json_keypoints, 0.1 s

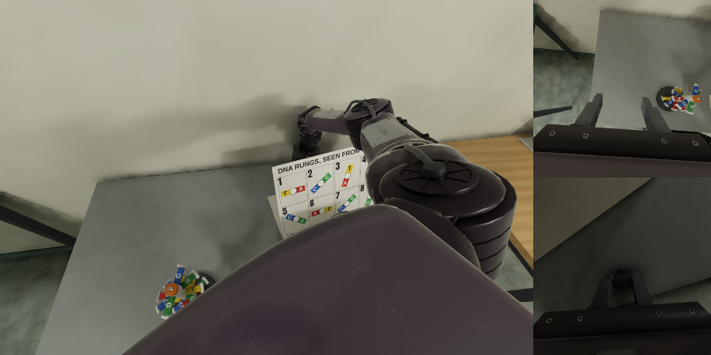R 461 -527 13, -1 -1 -100, 73 69 -1, 28. L 412 357 439, 40 -22 -89, -50 -87 0, 60. Base. Head -38 56. Camera 111 -44 787, 44 -34 -83, -62 -79 0
{"right": {"points": [462.0, -526.6, 132.7, 443.6, -543.8, 12.9, 478.7, -510.6, 12.5]}, "left": {"points": [364.3, 383.8, 546.0, 392.0, 322.3, 439.0, 431.4, 391.4, 439.2]}, "base": [0.0, 0.0, 0.000], "head": [-0.664, 0.979]}

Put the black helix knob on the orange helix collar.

{"right": {"points": [461.6, -526.5, 136.1, 453.5, -534.0, 16.2, 468.0, -520.2, 16.0]}, "left": {"points": [364.2, 383.8, 546.0, 392.0, 322.1, 439.1, 431.5, 391.2, 439.2]}}
